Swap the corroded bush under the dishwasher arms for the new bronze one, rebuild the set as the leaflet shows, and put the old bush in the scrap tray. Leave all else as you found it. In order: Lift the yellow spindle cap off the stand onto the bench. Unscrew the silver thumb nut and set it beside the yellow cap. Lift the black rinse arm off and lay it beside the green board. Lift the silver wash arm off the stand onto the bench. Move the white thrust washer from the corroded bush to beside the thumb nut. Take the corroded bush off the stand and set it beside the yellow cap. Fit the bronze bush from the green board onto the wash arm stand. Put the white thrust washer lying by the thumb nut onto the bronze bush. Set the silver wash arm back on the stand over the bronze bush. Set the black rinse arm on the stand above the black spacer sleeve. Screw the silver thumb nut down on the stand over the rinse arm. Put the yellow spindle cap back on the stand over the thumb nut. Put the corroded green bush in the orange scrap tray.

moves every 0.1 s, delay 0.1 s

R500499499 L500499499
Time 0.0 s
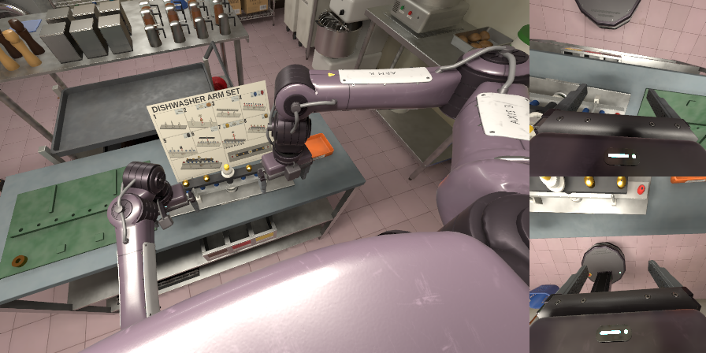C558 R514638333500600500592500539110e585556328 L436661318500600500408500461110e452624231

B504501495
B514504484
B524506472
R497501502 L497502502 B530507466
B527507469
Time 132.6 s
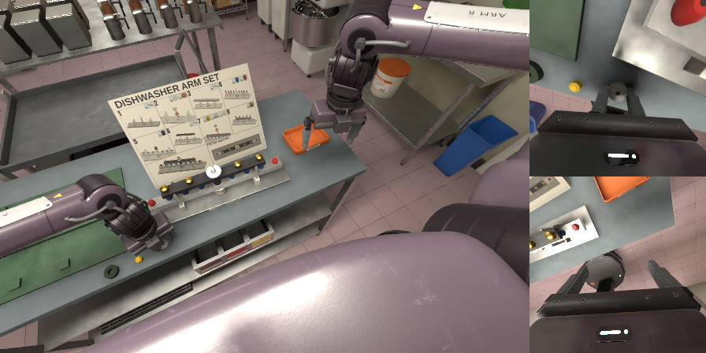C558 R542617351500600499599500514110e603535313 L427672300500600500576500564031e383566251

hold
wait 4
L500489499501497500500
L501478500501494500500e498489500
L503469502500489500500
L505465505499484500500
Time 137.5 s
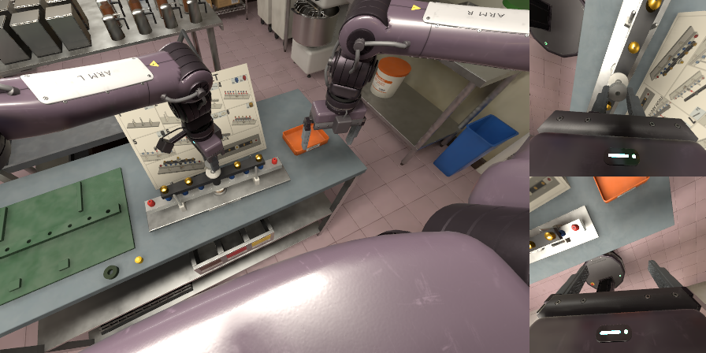C558 R542618351500600499599500514110e602535313 L463632345500600500435500576031e423539287

L501503498
hold
hold
hold
hold
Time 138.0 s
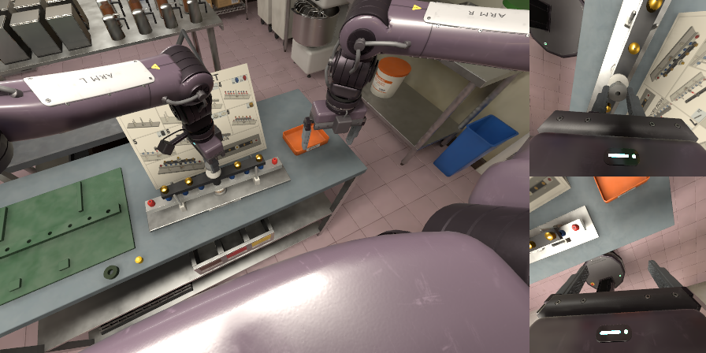C558 R542618351500600499599500514110e603535313 L464634345500600500435500576031e423539287

hold
L500504498
L500509499
L500511499
L500509499500504500500
L500505499501523500500e508495502
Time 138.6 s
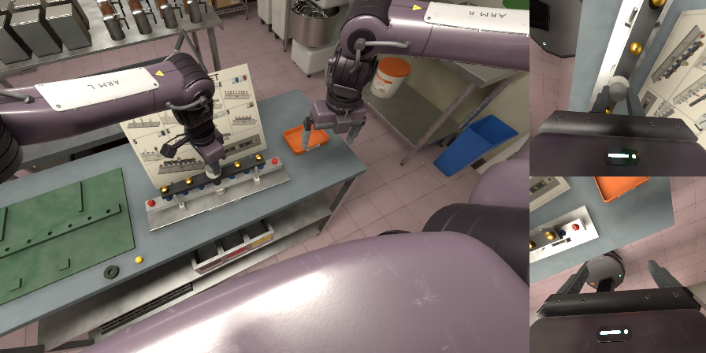C558 R542618351500600499599500514110e603535313 L464638345500600499436500577031e424542287

L500501499501543500500
L500501499501553500500
L500501500501554500500
L500501500500554500500
L500501500500554500500
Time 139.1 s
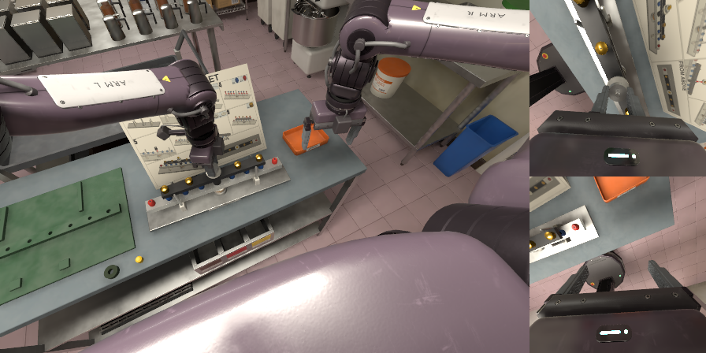C558 R542618351500600500599500514110e603535314 L464638345500600500516500599031e427536288

L500501500501554500500
L500501501500555500500e506498501
L500501501500555500500e501504501
L500501501501554499500e502504502
L501501501500554499500e501504501
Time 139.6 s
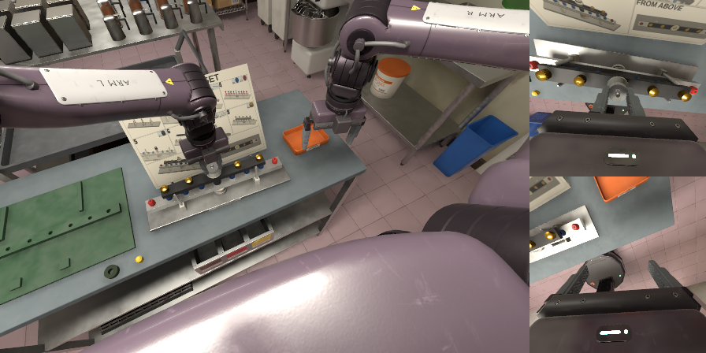C558 R542618352500600499599500514110e603535314 L464638345499600500593501536031e430532288

L501501501500554499500e503504502
L501501501500554499500e502502501
L501501501501554499500e502504502
L502501501501554499500e500504501
L502501501500554499500e502503501
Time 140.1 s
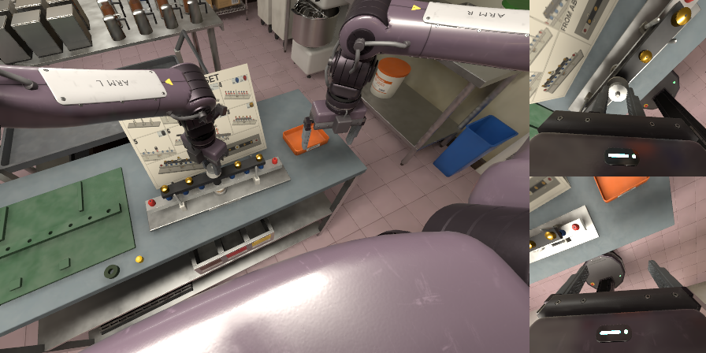C558 R542618352500600500599500514110e603535314 L463638345499600500578501438031e430532288

L502501501500554499500e505502502
L502501501500555499500e502502501
L502501500500555499500e502502501
L502501500500551499515
L502501500500535499500
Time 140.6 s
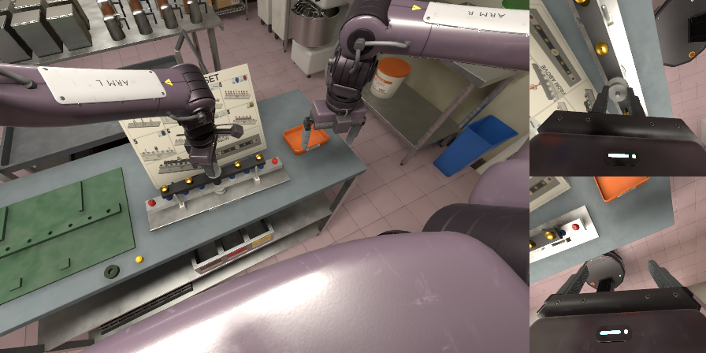C558 R542618352500600499599500514110e603535314 L463638345500600500487500401031e430531288

L502501500500518499500
L503501500500507500500
L503501500500498500500
L503501500500477499500
L503501500500456499500
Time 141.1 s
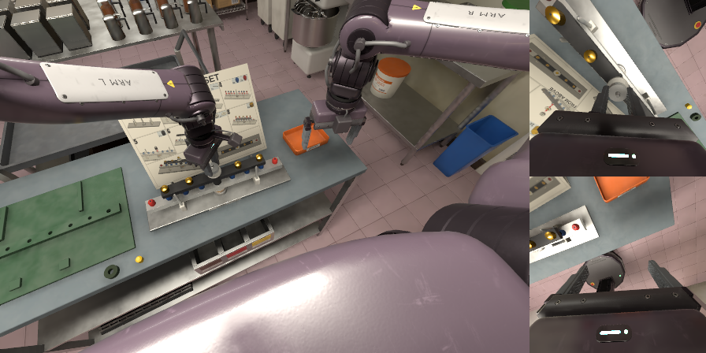C558 R542617351500600499599500514110e603535314 L463638345499600500469500405031e432529288

L500501499500447500500
L498499498500446500500
L498498497500446499500
L499499498500446500500
L499499498500446500500
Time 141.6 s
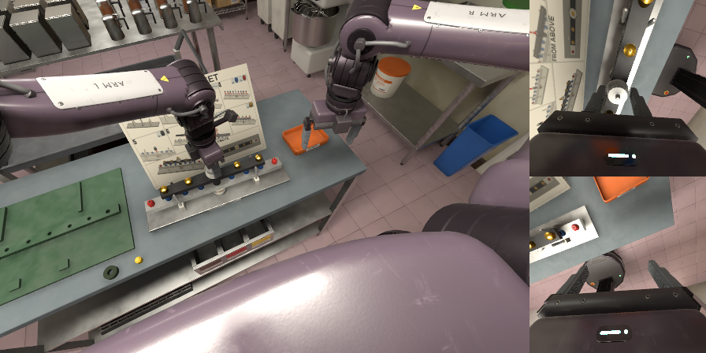C558 R542617351500600499599500514110e603535313 L464639345500600500564500423046e426537288

L500500498500446500500
L499500499500446500500
L500499499500447500500e500509501
L499499498500447501500e503500501
L500499498500446501500e503500501
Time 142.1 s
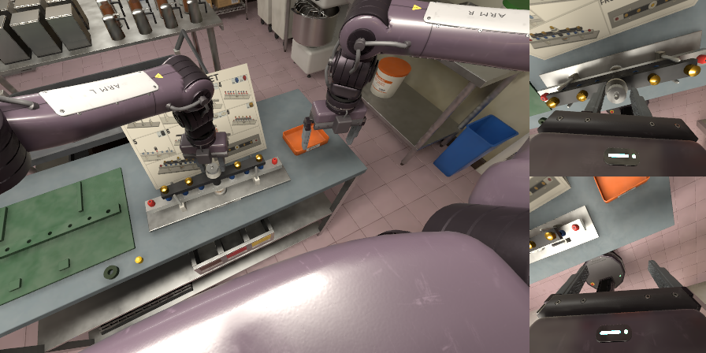C558 R542618351500600499599500514110e603535313 L464639345500600500599500516046e423545287

L500499498500446500500e502502501
L499499498500446500500e503500501
L499500499500446500500e502501501
L500500499500446500500e503501501
L500499498500446500500e503499501
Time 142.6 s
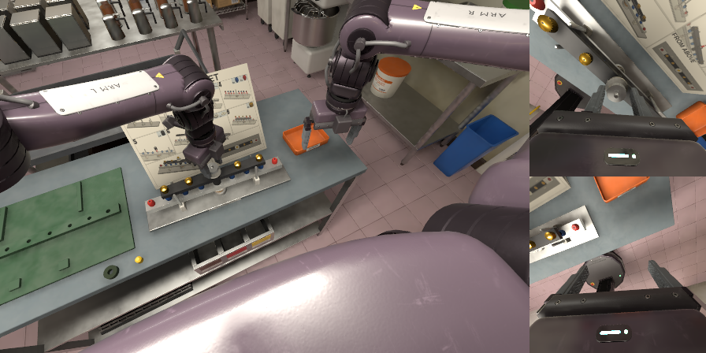C558 R542617351500600499599500514110e603535313 L464639345500600500536500593046e424544288

L500499498500446500500e502501501
L499499498500446500500e502502501
L499500498500446500500e503500501
L499500498500446500500
L499499498500446500500e503502501
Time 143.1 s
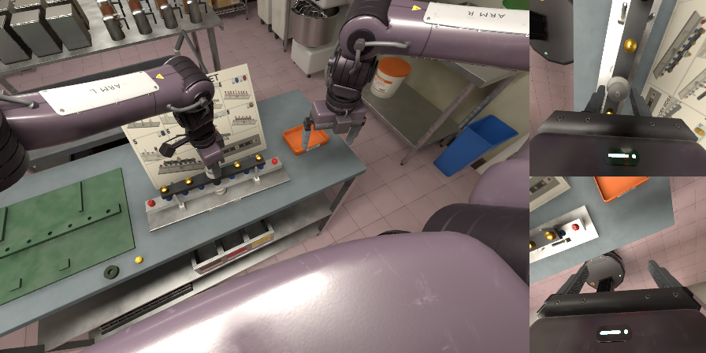C558 R542618351500600499599500514110e603535313 L464639345500600500437500578046e424544288

L499499499500446500500e503499501
L500498499500447500500e503501501
L500500498500446500500
L500499498500449500460e501503501
L498499497500465500460
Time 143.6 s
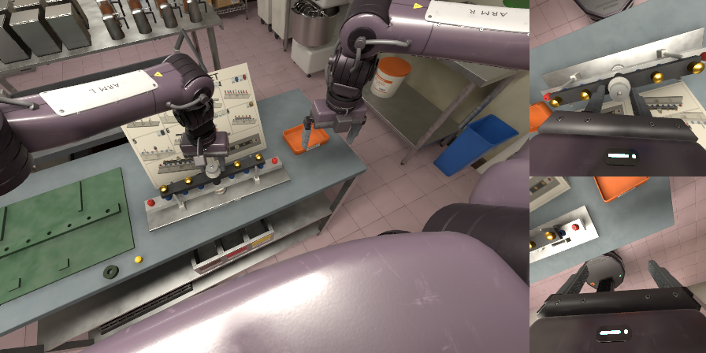C558 R542617351500600499599500514110e603535313 L464638345500600500401500485046e423546288

L498498498500483500460
L498499497500493500500
hold
L500499498500500500461
hold
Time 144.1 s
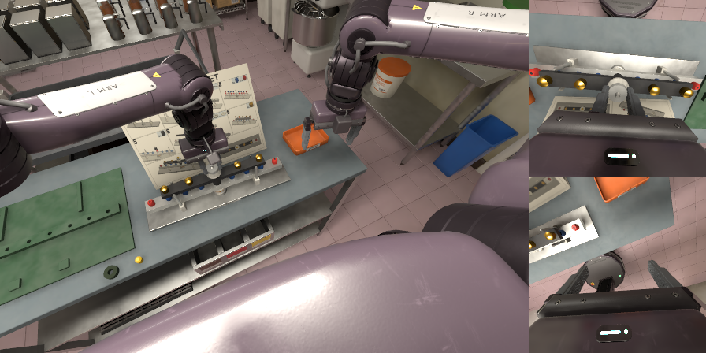C558 R542618351500600499599500514110e603535313 L463638345500600500408500461031e422546287

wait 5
L499499498
hold
hold
L499499498500523500500
L499499498500547500500e506486501
L499499498500554500500
L499499498500553500500
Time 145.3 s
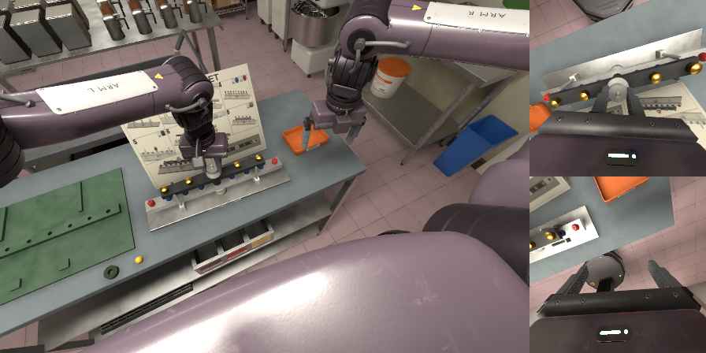C558 R542618351500600499599500514110e603535313 L463639345500600500400500506031e423543287

L499499498500553500500
L499499498500554500500e511485501
L500499498500554500500
L500499498500554500500
L499499498500554500500
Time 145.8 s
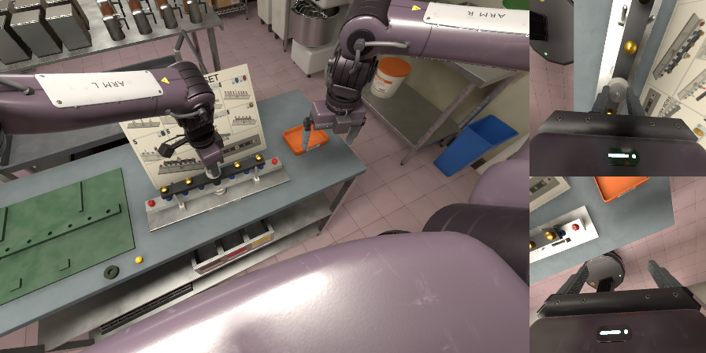C558 R542618351500600499599500514110e603535313 L463639345500600500454500589031e427535287

L499499498500554500500e508495501
L499499498500554500500e503501501
L499499498500554500500e503501501
L499499498500554500500e503501501
L499499498500554500500e502505502
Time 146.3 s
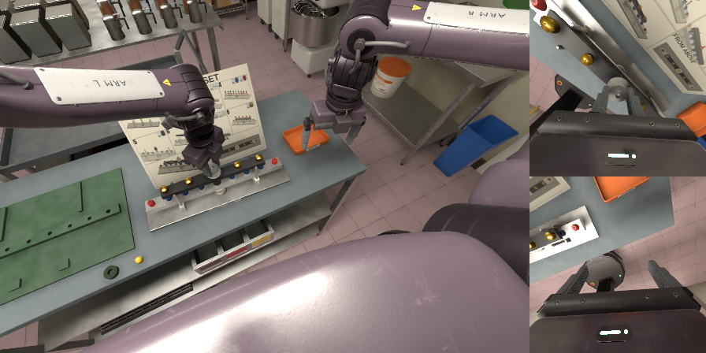C558 R542618351500600499599500514110e603535313 L463639345500600500554500584031e429531287

L499499498500554500500e503504502
L499499498500554500500e503501501
L499499498500554500500e503501501
L499499498500554500500e503501501
L499499498500554500500e503502501
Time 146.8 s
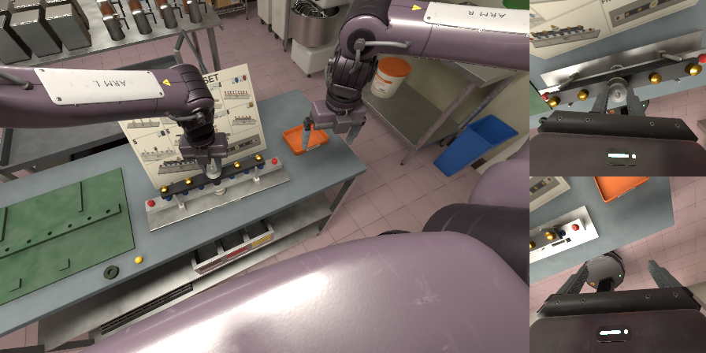C558 R542618351500600499599500514110e603535313 L463639345500600500600500496031e429532287

L499498498500554500500e503501501
L499498498500554500500e501503501
L499498498500554500500e502502501
L499498498500554500500e504500501
L499498498500554500500e504500501
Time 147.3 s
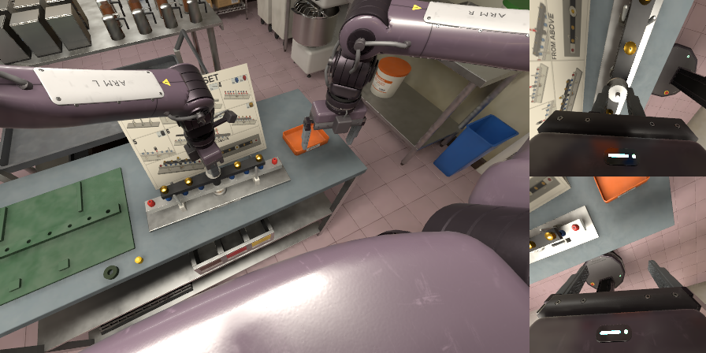C558 R542618351500600499599500514110e603535313 L463639345500600500546500411031e429531287

L499498498500553500500e502503501
L499498498500551500515
L499498498500535500500
L499498498500518500500
L499498498500507500500
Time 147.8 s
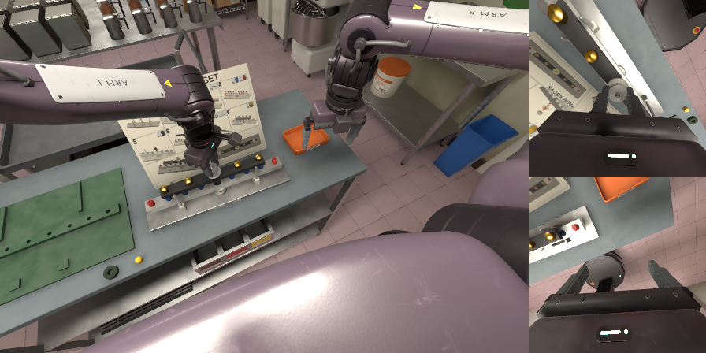C558 R542617351500600499599500514110e603535313 L463638345500600500466500406031e430530287

L499498498500498500500
L500499499500477500500
L500499499500456500500
L500500499500447500500
L499500498500446500500
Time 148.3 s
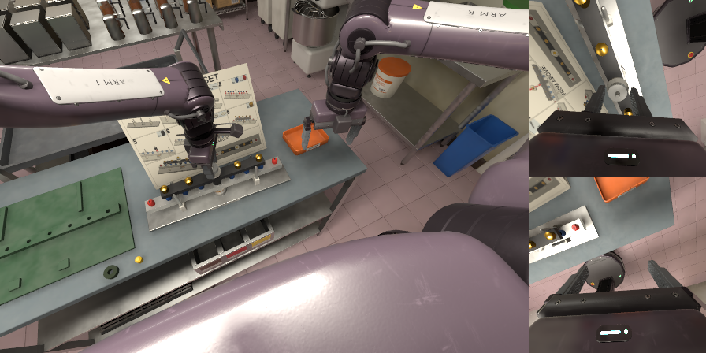C558 R542617351500600499599500514110e603535313 L463638345500600500507500400046e429532287

L499499498501446500500
L500499498501446500500
L500500498500447500500
L500500498500447500500
L499499499500446500500
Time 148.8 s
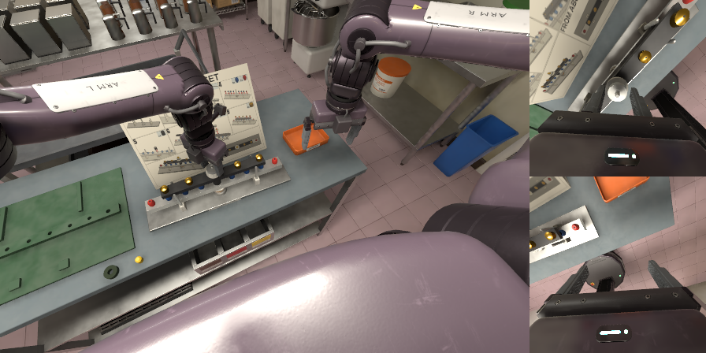C558 R542617351500600499599500514110e603535313 L463638345500600500589500455046e424540287

L499499499500446500500e501507501
L499499498500446500500e506499502
L500499498500446500500e506500502
L500500498500447500500e503501501
L500500498500447500500e503502501
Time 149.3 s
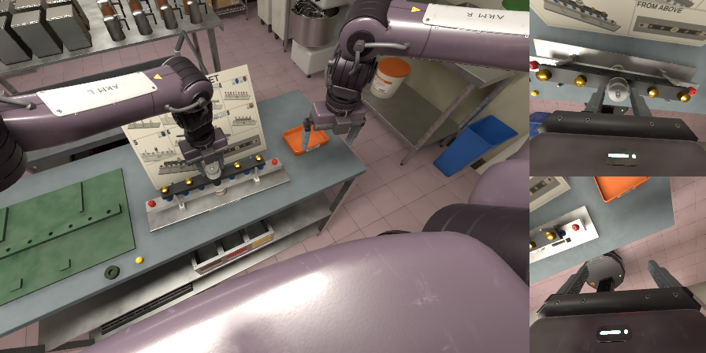C558 R542618351500600499599500514110e603535313 L463639345500600500583500555046e423544287

L499498499500446500500e503501501
L499499498500446500500e503501501
L499500498500446500500e503500501
L499499499500446500500
L500499499500446500500e502502501
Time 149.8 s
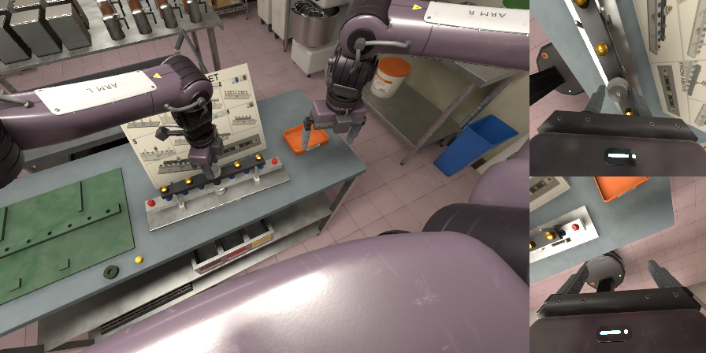C558 R542617351500600499599500514110e603535313 L463638345500600500495500600046e423543287

L500500498500446500500e503497501
L500499498500446500500e502502501
L499499498500446500500e503501501
L499499498500446500500e503499501
L500499498500446500500e502502501
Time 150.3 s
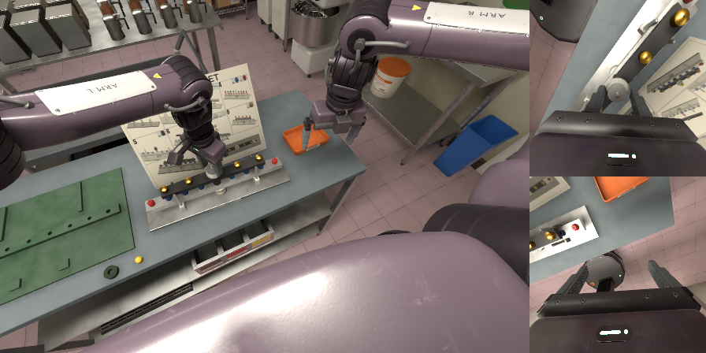C558 R542618351500600499599500514110e603535313 L463638345500600500411500546046e423544287

L500500498500446500500
L500500498500450500460e501506501
L499500498500465500460
L500499499500482500460
L500500499500493500460
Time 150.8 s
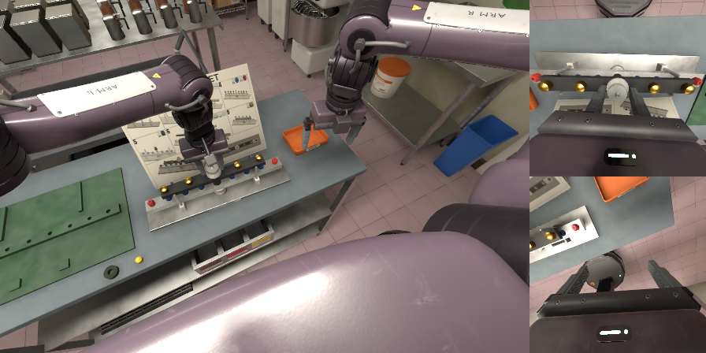C558 R542618351500600499599500514110e603535313 L463639345500600500407500464036e422546287

L499500498500499500469
hold
hold
hold
hold
L499500498500523500500e504491501
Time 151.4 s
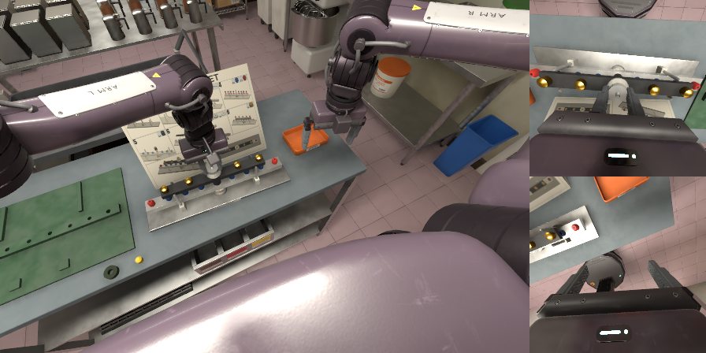C558 R542618351500600499599500514110e603535313 L463639345500600500408500461031e422546287

L499500498500546500500
L499500498500554500500
L499500498500554500500
L499500498500554500500e509487501
L500500498500554500500
